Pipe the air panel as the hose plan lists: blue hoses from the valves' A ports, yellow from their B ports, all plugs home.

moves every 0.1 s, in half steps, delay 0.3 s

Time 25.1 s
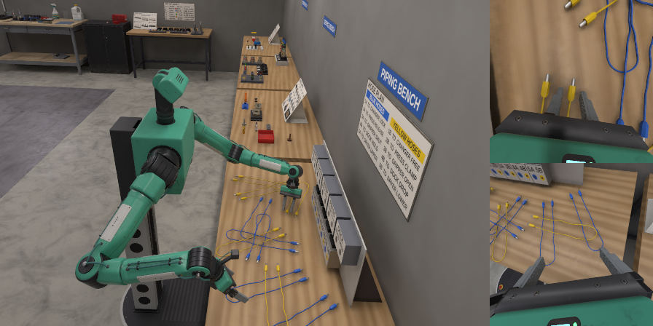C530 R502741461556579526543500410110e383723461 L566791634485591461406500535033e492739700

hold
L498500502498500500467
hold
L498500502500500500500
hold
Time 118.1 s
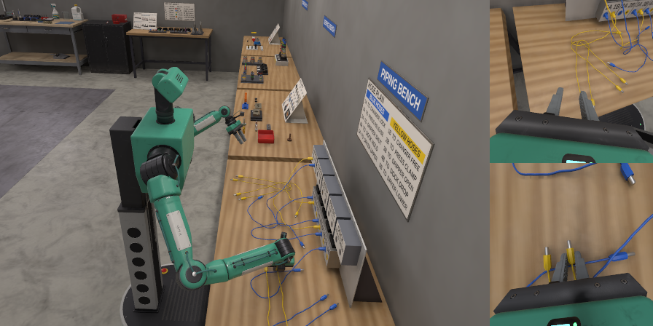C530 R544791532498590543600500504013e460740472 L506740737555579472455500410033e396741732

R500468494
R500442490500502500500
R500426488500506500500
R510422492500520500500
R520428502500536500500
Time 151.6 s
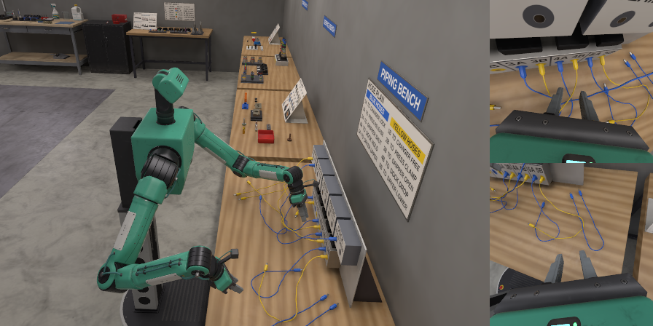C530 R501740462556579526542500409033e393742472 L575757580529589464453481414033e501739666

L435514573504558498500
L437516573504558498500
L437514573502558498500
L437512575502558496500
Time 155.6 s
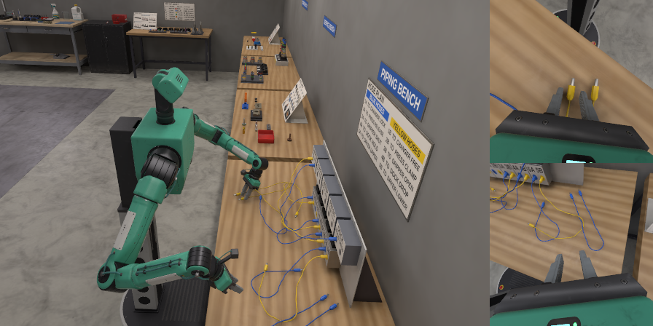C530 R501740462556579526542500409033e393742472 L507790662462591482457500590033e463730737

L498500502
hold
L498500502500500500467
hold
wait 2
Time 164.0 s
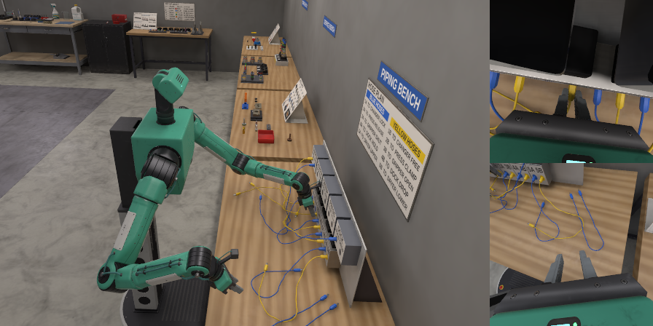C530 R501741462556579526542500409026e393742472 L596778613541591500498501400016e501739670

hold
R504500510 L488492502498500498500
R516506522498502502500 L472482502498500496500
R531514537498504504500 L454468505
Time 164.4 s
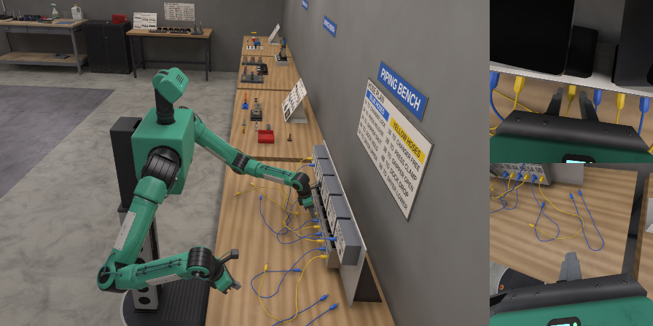C530 R501741462556579526542500409000e393742472 L596778613541591500498501400033e501739670

R545520549498504504500 L438456507
R559528561496506506500 L436436521500502500500
R571534575496506508500 L441416539500504498500
R577536585496506508500e578506483 L447410563500506498500
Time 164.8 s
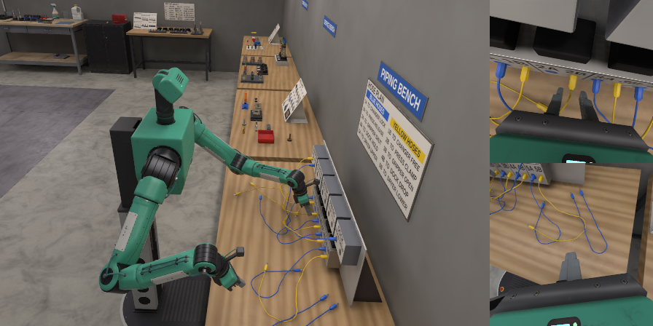C530 R508744469554580524540500408000e397742470 L587772613542591499498500400033e497742676

R579536587496508508500e590512490 L447422581500508498500
R581528587496508508500e602512498 L444450595500508496500
R584520589496508508500e616514508 L436476605500510496500
R582496589498508508500e630514518 L432492613500512496500
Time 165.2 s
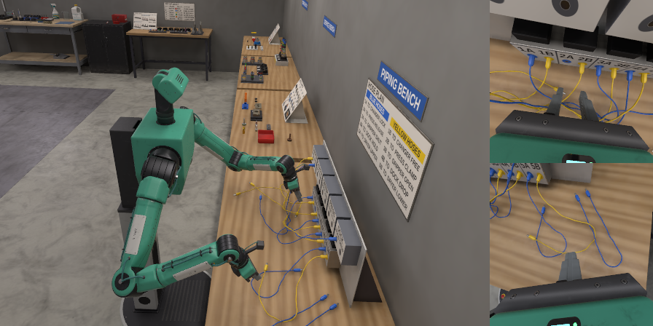C530 R524752485550585519536500407000e412744467 L576755624544590497494500400033e494743689

R577468585498508510500e640510526 L432496615498512494500
R577448583498506510500e649500535 L432498615498510494500
R577444583498506508500e647494547 L432498615500510496500
R577460581496506508500 L432498613500512496500
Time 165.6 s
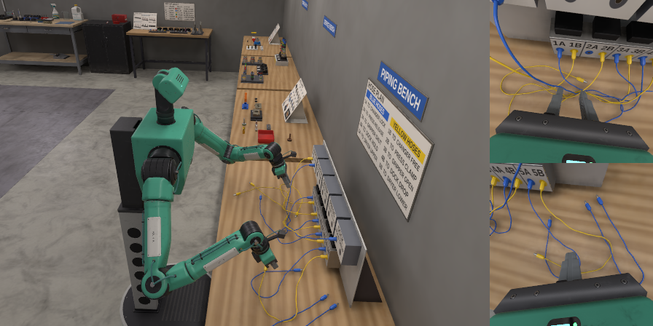C530 R542752504545588514530500405000e438746470 L562752647548588493486500401033e478743712

R573486579496506508500 L430498611500512494500e388442614
R559534563498506506500 L430494611498510494500
R541580541500504504500 L432488611498510496500
R520588522 L444484589498510496500
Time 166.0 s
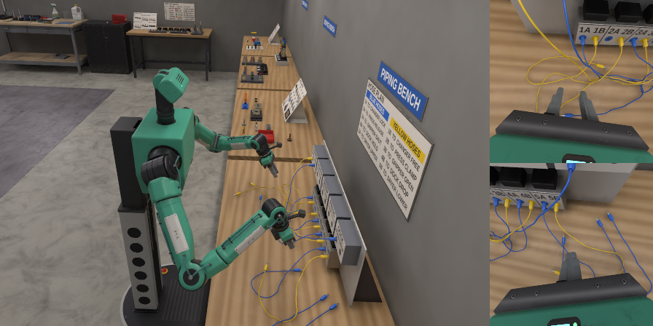C530 R560745523539592510525499403000e466745482 L545752673551585488477500403033e455736737

R508564510 L461486561500508496500
R506544504500502500500 L471490545500504498500
R506538506 L473492542500504498500e461414535
R504538508 L473492542e465396537
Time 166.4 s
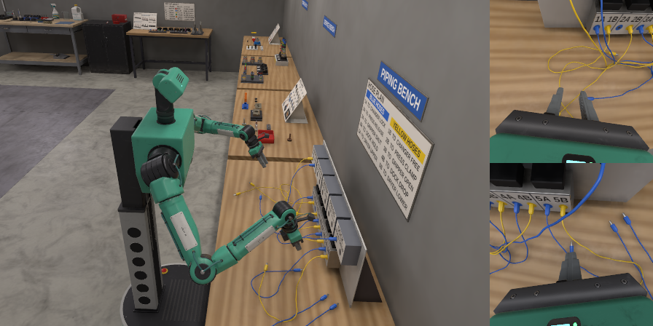C530 R564760528537592509524500403000e467749488 L536749689552584484471500404033e434715754

R502532504 L473490538500504498500e464422523
R500524502 L475490534500504498500e456482505
R500518500500500500500 L475492536500504498500e442534491
R502520502 L475494538500504498500e440554483
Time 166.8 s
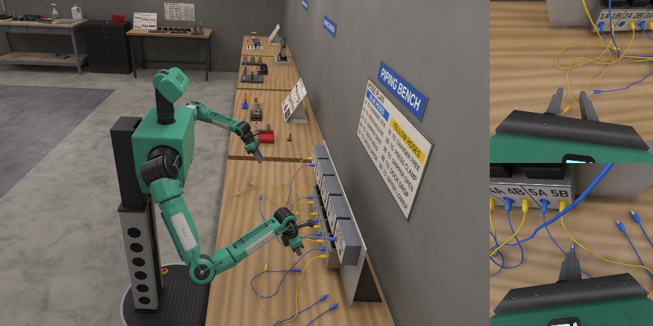C530 R566768529537593509523500403000e466751490 L530748698553583483468500405033e425696761

R502518502 L475492538e448546481
R502520502 L475492538500504500500e452534483
R502522502 L461488559498506498500e430538473
R500528502 L443484583498508496500
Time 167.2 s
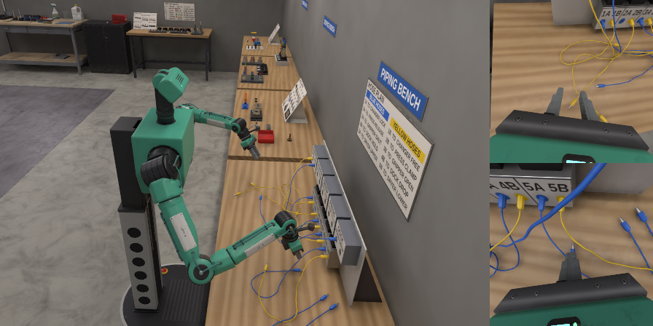C530 R566772530537593509523500403000e465752491 L525747706554582481466500406033e412706758

R498518502500502500500 L438480593500508494500
L444480589500508496500
R500500498500500500500 L455484573498508496500
R500500498 L463486559498506498500
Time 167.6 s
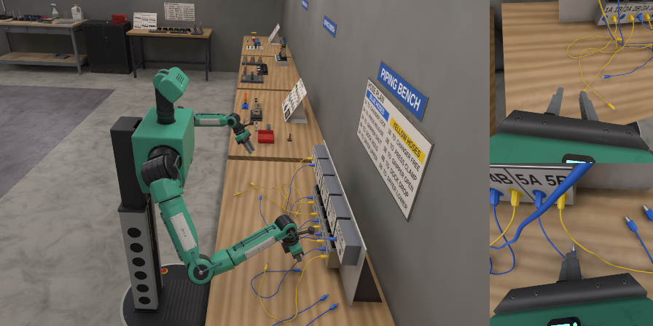C530 R567777531537593508523500403000e464753492 L515744722555580477461500408033e394715750

L471488545500504498500
L479490530500504498500
L488494516
hold
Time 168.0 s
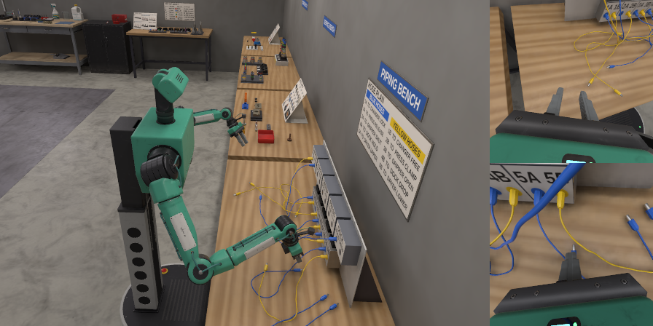C530 R567777531536593508523500403000e464753492 L507741735555579473456500410033e386718744

hold
hold
hold
R498498498
R498498496
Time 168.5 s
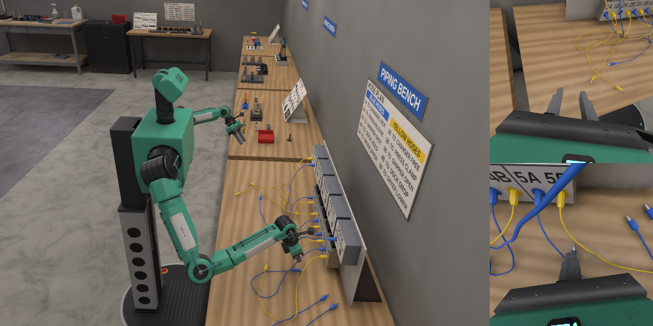C530 R567777531536593508523500403000e464753492 L505740738555579472455500411033e385719744

L498496496
R498498496
hold
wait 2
R498498500500500500523
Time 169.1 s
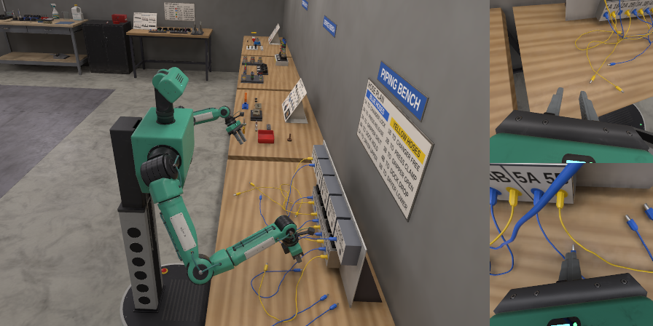C530 R567777530536593508523500403000e464753492 L505740737555579472455500410033e385719744

hold
hold
hold
R500502498500502500500
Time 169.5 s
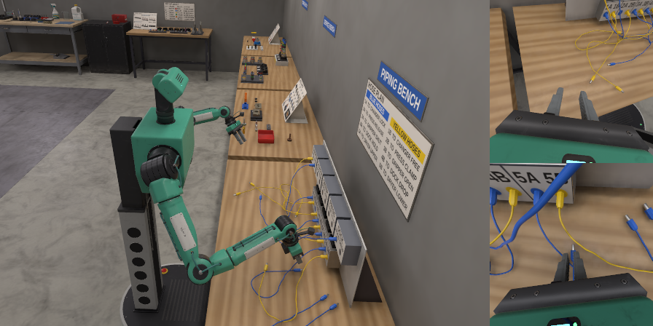C530 R567777530536593508523500403023e464753492 L505740737555579472455500411033e385719744

R506512498500506500500
R512524498500512500500
R518536498500516500500
R518542498502516500500
R512540498500512500500
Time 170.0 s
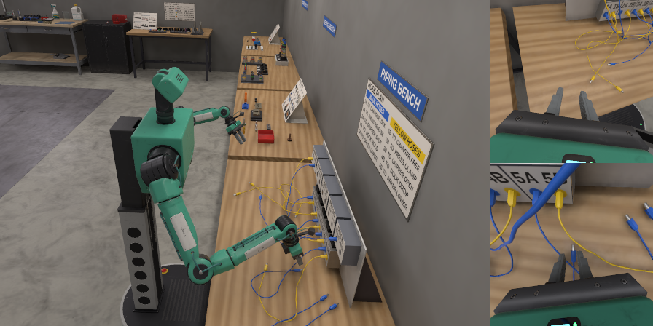C530 R568779530536593507520500402023e465753494 L505740737555579472455500410033e385719744

R504534498500506498500
R500526500500504498500
R496518498
R490506496
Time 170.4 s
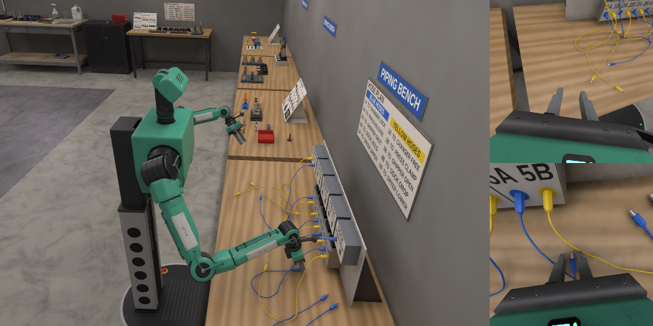C530 R572787530537593503510500400023e465755498 L505740738555579472455500410033e385719744

R482502496
R478500496
R476500496
R478500496
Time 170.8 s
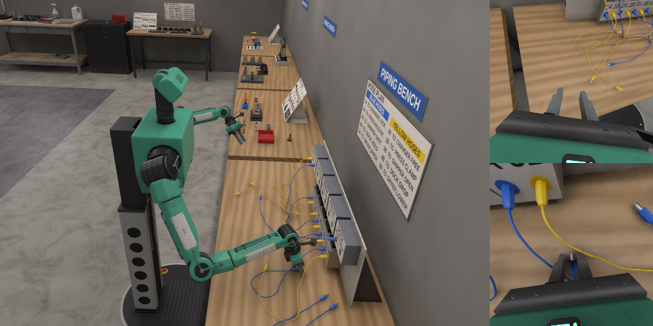C530 R570791530537593503508500400023e463756497 L505740738555579472455500410033e385719744

R482500498
R490500498
hold
hold
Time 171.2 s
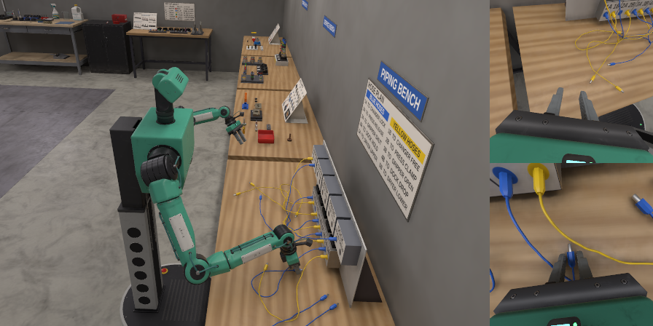C530 R566791530538593503509500400023e459757496 L505740737555579472455500411033e385719744

R498500498500500500477
hold
hold
hold
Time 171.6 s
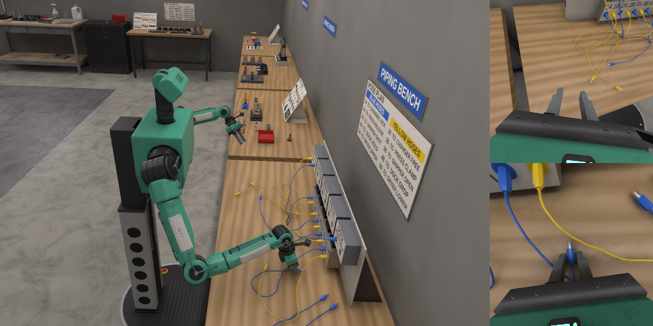C530 R565791530537593503509500400022e459757496 L505740738555579472455500410033e385719744

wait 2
R494484498
R490464498
R488440498
R484424500
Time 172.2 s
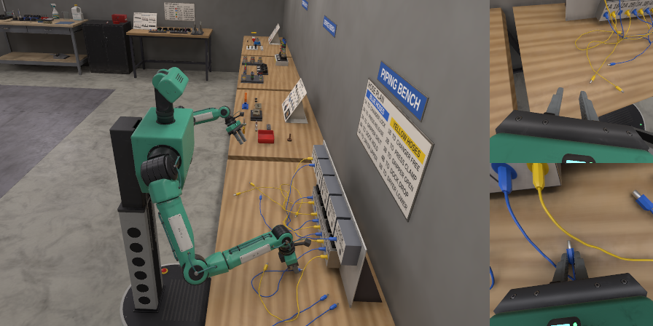C530 R565791530537593503509500400013e459757496 L505740738555579472455500410033e385719744

R472408508
R460398523500502502500
R463398547500504500500
R473406568500504500500 L498498498
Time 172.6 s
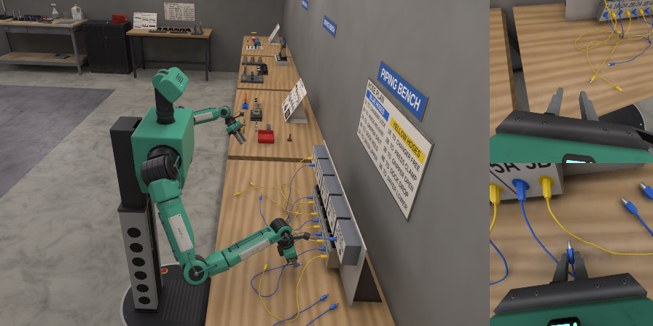C530 R562778530538593503508500400013e460755493 L505740737555579472455500411033e385719744

R486414588500504502500
R496420598502504502500
R506426602502504500500
R512436606500504500500
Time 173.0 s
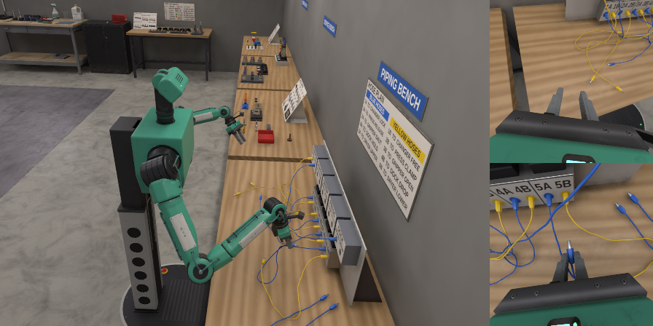C530 R556757541538593502506499400013e469754499 L505740737555579472455500410033e385719744

R522452610500504500500
R532464613500504500500e568470587
R536468615500504500500e565462585
R538468615502504498500e560458589
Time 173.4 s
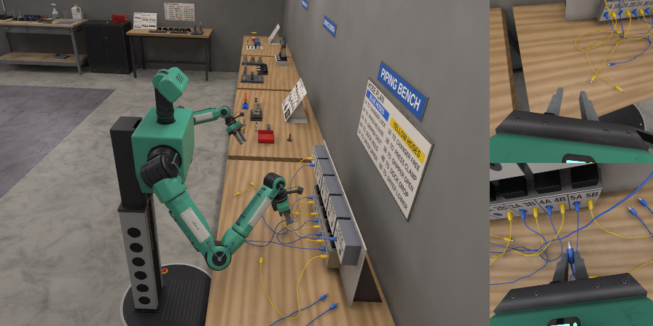C530 R557743564537593501503500400013e485750517 L505740737555579472455500410033e385719744

R540468613502504498500
R544470605
R557484575502502498500
R571500543
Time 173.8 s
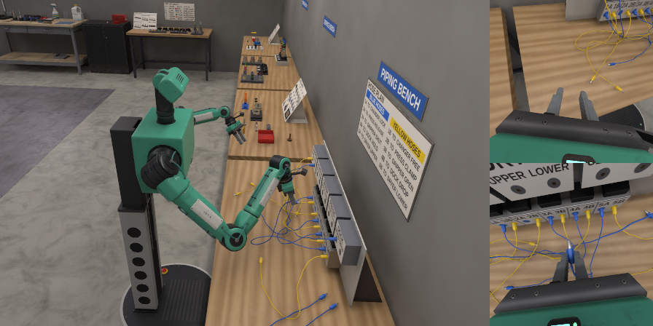C530 R565737589537593499499500400013e498741536 L506740737555579472455500410033e385719744

R572510517
R562512501
R546510493
R532506493
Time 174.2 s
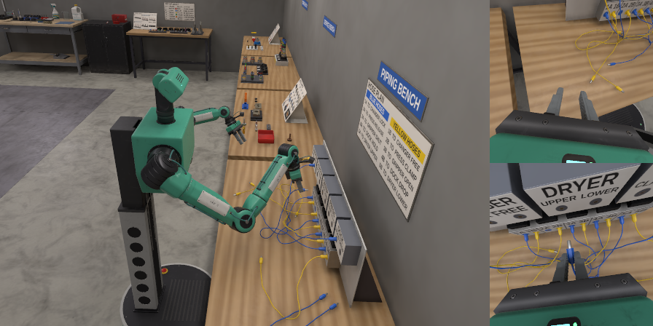C530 R578734604537593499498500400013e504732547 L505740738555579472455500410033e385719744

R516502494
R504500496500500500500
hold
hold
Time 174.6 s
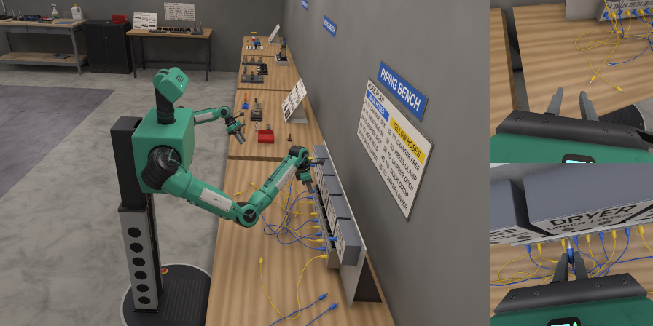C530 R588736604538593499498500400013e506729548 L505740737555579472455500410033e385719744

hold
R500498496
R504498494
R508498494
R508498496
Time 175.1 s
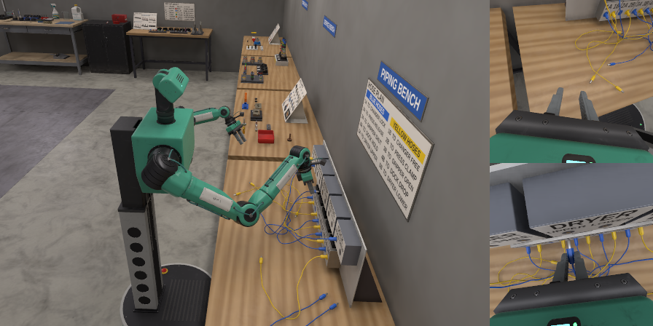C530 R588737603537593499498500400013e506729548 L505740737555579472455500410033e385719744

R508498496
R508498498
R510496498
R510496498
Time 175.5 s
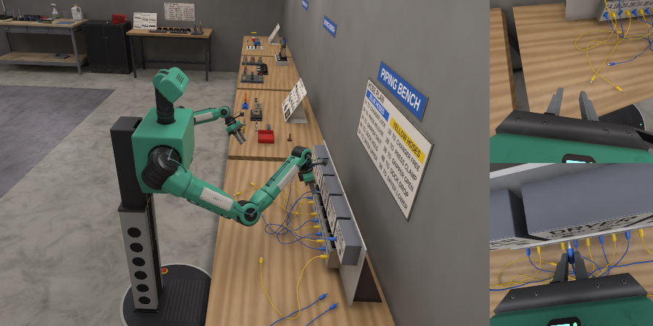C530 R590737603537593499498500400013e507728548 L505740737555579472455500410033e385719744

R510498496
R508498498
R508498496
R510498496
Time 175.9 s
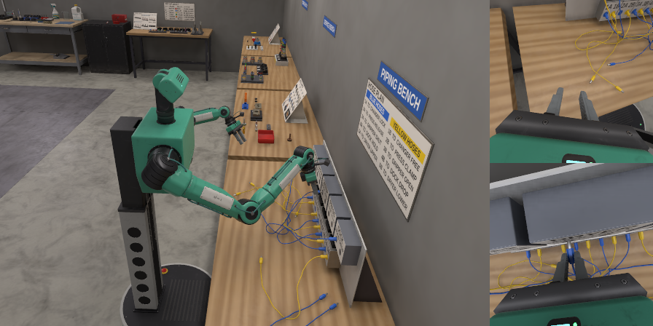C530 R593737603537593499498500400013e508726549 L505740737555579472455500410033e385719744

R512498496
R512498496
R514498496
R516498496
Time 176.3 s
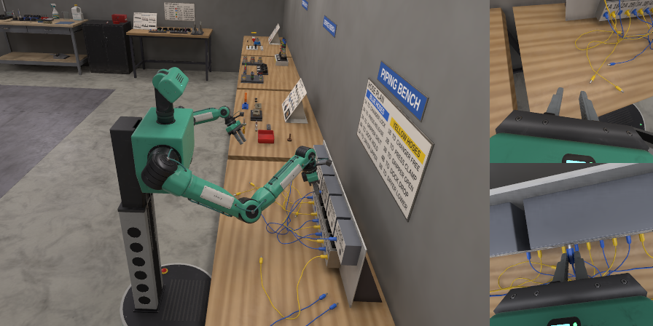C530 R595737603537593499498500400013e509725550 L505740737555579472455500410033e385719744

R518498496
R516498496
R500498498500500498500
hold
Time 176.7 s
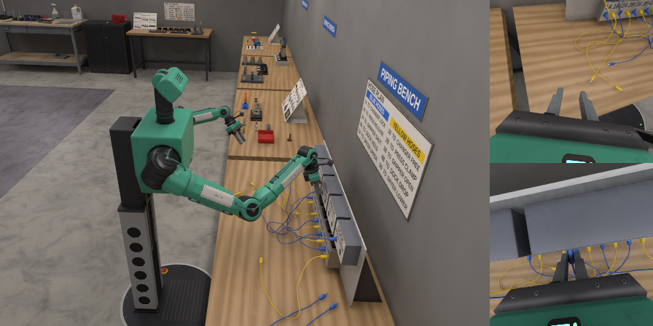C530 R596737603536593499498500400013e509723550 L505740737555579472455500411033e385719744

hold
R500498496
hold
hold
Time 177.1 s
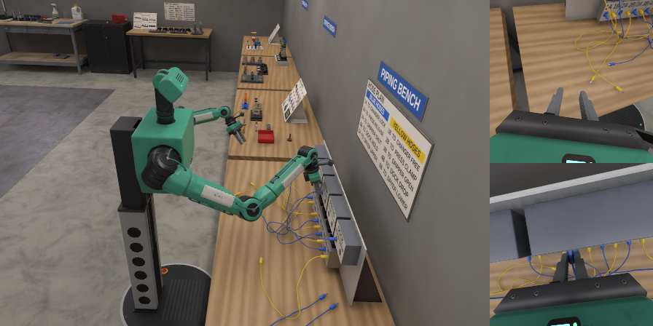C530 R596737603536593499498500400013e509724550 L506740737555579472455500411033e385719744

R498498498500500500500
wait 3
R498498498500500500520
hold
hold
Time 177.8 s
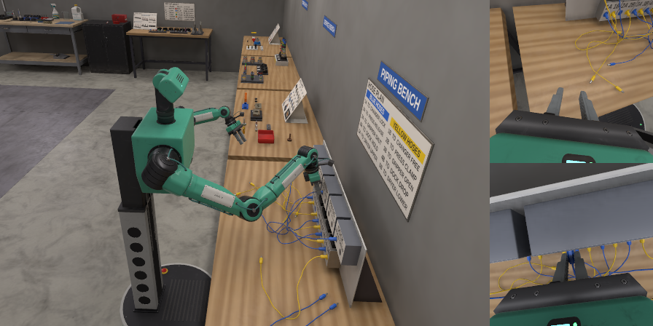C530 R596737603536593499498500400013e509724550 L505740737555579472455500410033e385719744

hold
R496496498
R486490498500500496500
R472482496
R452470497
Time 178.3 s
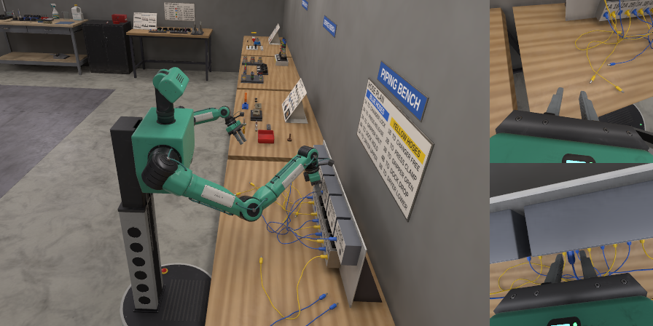C530 R596737603536593499498500400033e509724550 L505740737555579472455500410033e385719744

R436466495500496500500
R424484477500482500500
R419508453500466500500
R421530433500454500500
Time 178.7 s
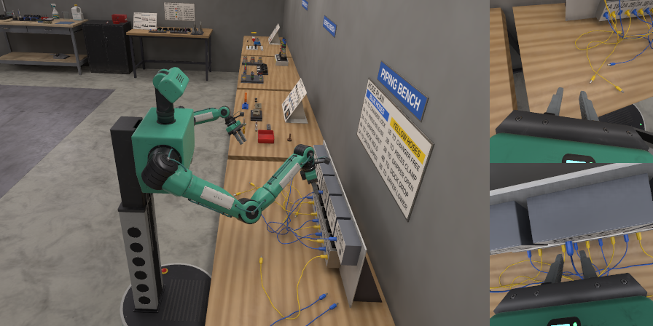C530 R589732603538593499498500400033e507728548 L505740737555579472455500411033e385719744

R429546425500448502500
R431558425500446502500
R431560427500446502500
R429558427500444502500
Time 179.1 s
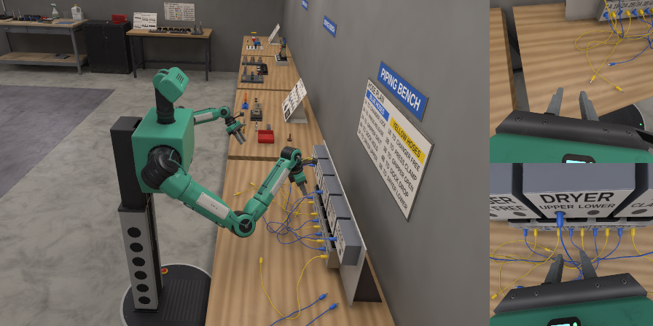C530 R573735593537592509524500403033e498740531 L505740737555579472455500411033e385719744

R427554427500444500500
R427546425500446500500
R427538425500446502500
R429528425500446502500
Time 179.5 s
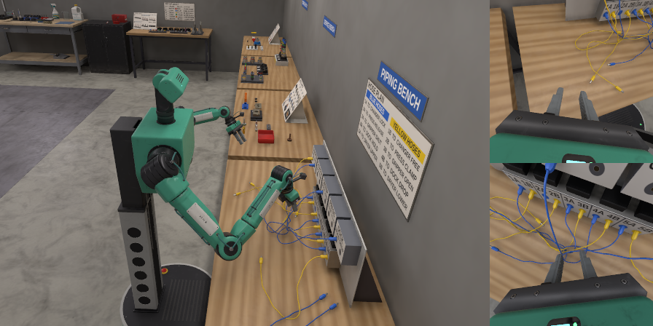C530 R559747577530593523560500420033e483749509 L505740737555579472455500411033e385719744

R429528427500446502500
R431534427500448500500
R435542431500452500500
R443554441500460500500
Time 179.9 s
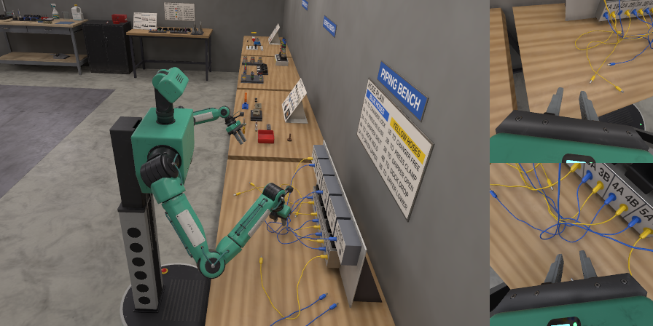C530 R542756560517593533589500454033e469748489 L505740737555579472455500411033e385719744

R453562453500466502500
R465560467500476502500
R476552474500484500500
R484542482500490500500
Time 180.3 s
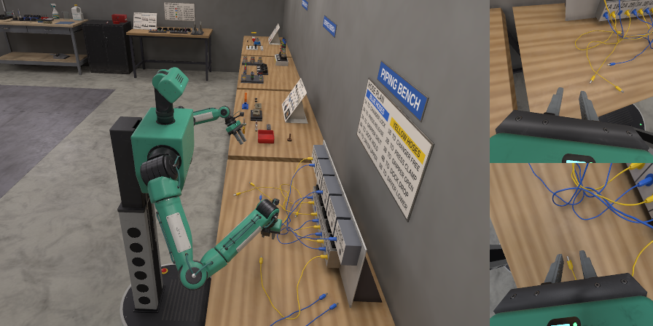C530 R531766548508593537598500481033e455745476 L505740737555579472455500411033e385719744

R490530488500494500500
R494516494
hold
hold
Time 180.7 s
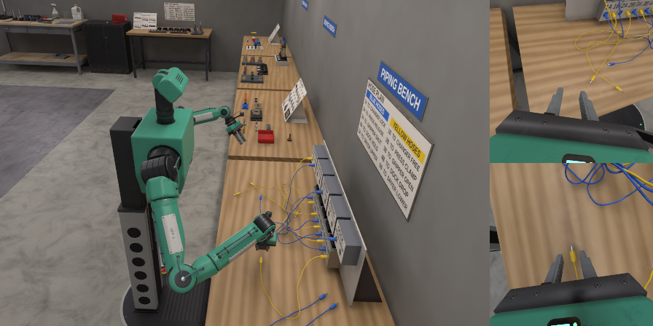C530 R527776544503593538600500492033e449745473 L505740737555579472455500411033e385719744

hold
hold
R500510496
R500524494
R500536494500502500500
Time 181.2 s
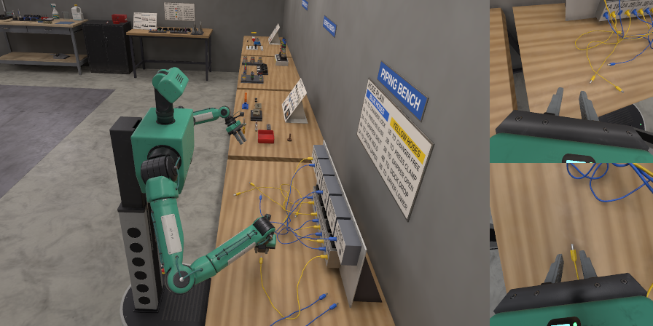C530 R527777543503593537600500493033e449745473 L505740737555579472455500411033e385719744

R500542494
R500542494
R500534496
R498526496
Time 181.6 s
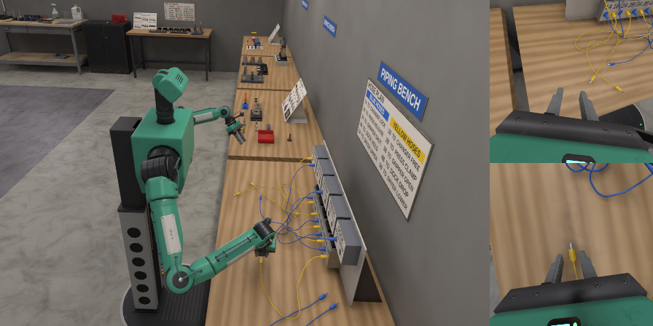C530 R527785542503593537600500492033e447746473 L505740737555579472455500411033e385719744

R496520498
R496510498500502500500
hold
hold
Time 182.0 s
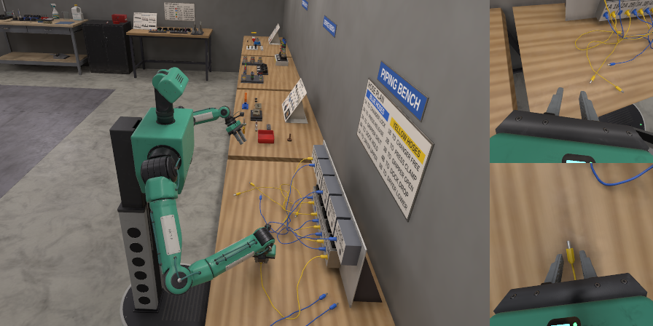C530 R527791542503593537600500492033e446747474 L505740737555579472455500410033e385719744

R500500500500500500467
hold
hold
hold
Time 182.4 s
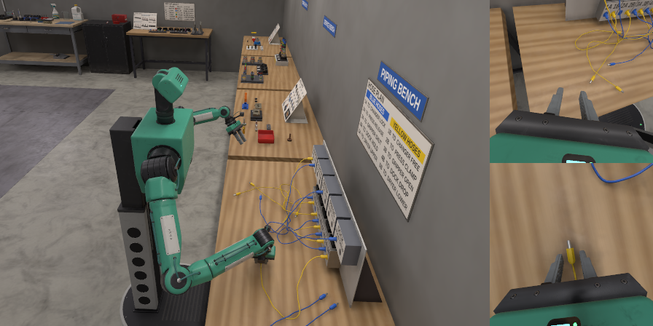C530 R527791542503593537600500491014e445747474 L505740737555579472455500410033e385719744

R496496498
R496482496
R498462492e502494494
R500438490e508488490
R502418494500504500500e516484488
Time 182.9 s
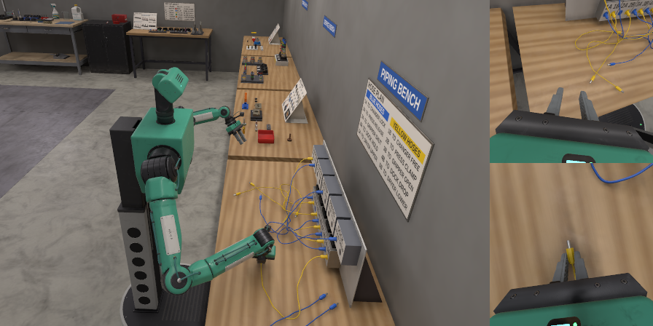C530 R527791542503593537600500491013e445747474 L505740737555579472455500411033e385719744

R514400508500516500500e534488499
R528392528500530500500
R543400545500544500500
R553418555500552500500
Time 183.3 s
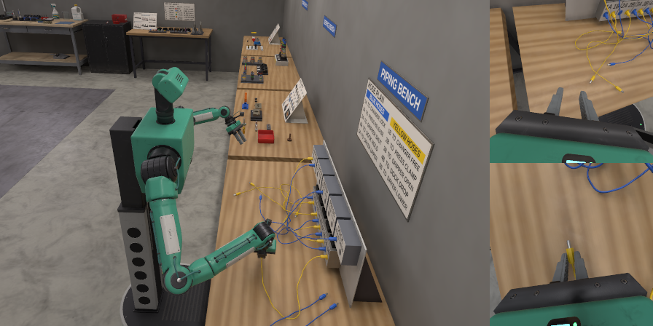C530 R528774541505593537599500486013e449744472 L505740737555579472455500411033e385719744

R557448559500556500500
R557470561500556500500
R557478559500558498500
R557472559500558498500
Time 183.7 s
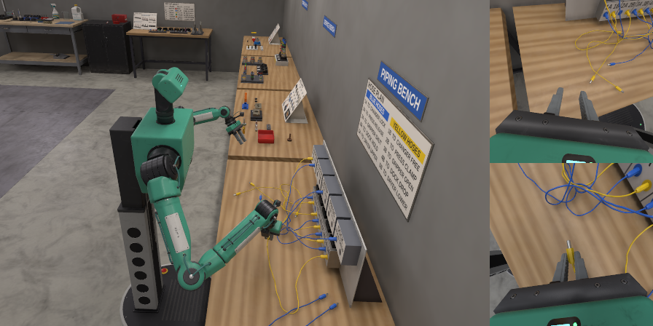C530 R537757550516593533590500457013e464747483 L505740737555579472455500410033e385719744

R557462559500558498500e566508591
R557452559500558498500
R557444559500558500500
R555440557500556500500
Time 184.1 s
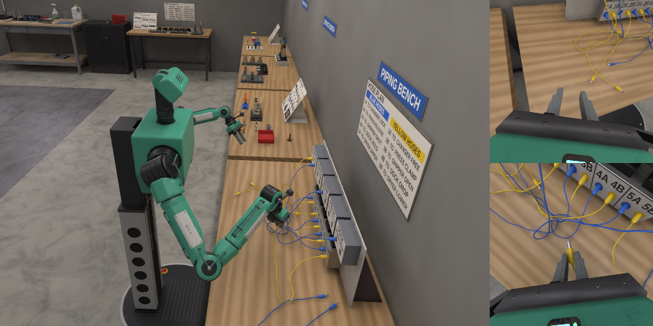C530 R550752564528593524564500423013e477749500 L505740737555579472455500410033e385719744

R555442557500556498500
R555448553500554498500
R567462543502544498500
R578480527500530498500
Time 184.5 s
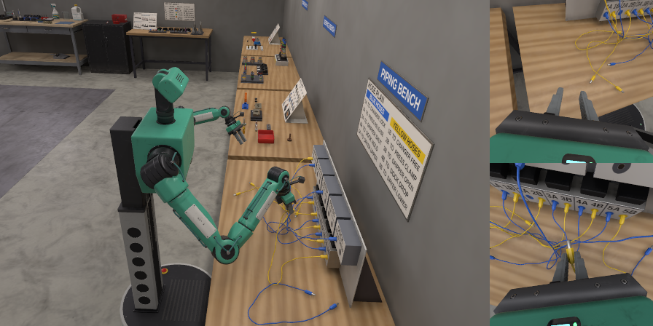C530 R562741577535593510527500404013e492745521 L506740737555579472455500410033e385719744

R578498511500516498500
R568508501
R550510495
R534508493
